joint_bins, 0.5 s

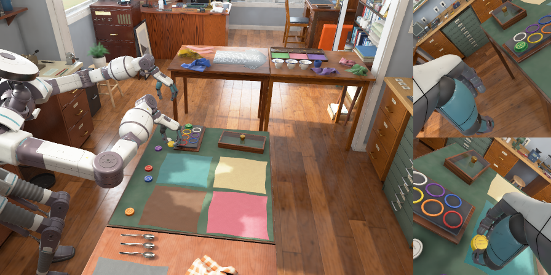R joints 111 23 -76 98 42 -100 85, 811 18 881, -2 0 -100, 94 -33 -2, 30, tips 22 30 153, 30 81 155, 6 80 154. L joints 91 63 -41 90 75 -71 -1, 821 470 924, 0 1 -100, -94 33 1, 54, tips 22 -21 154, 30 -95 155, 6 -96 154. Torso joints 325. Base. Camera 741 -1430 1849, 15 82 -55, 98 -18 0

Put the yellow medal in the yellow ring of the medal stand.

136 82 125 65 124 142 118 32 128 128 128 128 128 128 128 128 128 128 128 128 128 128 128 128 117 128 128 128 128 128 128 128 128 128 128 128 128 128
